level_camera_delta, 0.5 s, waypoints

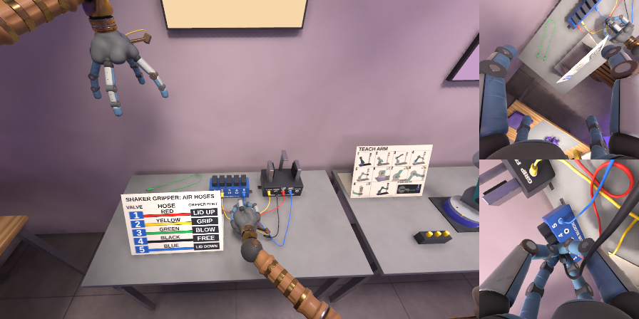R 14 849 562, -11 34 93, -95 23 -20, 4, tips 0 -9 173, 11 -5 174, 2 14 177, -10 -1 174. L -361 307 633, 0 100 0, 100 0 4, 195, tips 0 110 179, 110 0 179, 0 -110 179, -110 0 179. Base. Camera 964, 0 70 72, 100 0 0

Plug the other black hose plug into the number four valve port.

R484522534523483459496t500510493i479506485m498474482r521501485 L500500500500500500500 B500500500
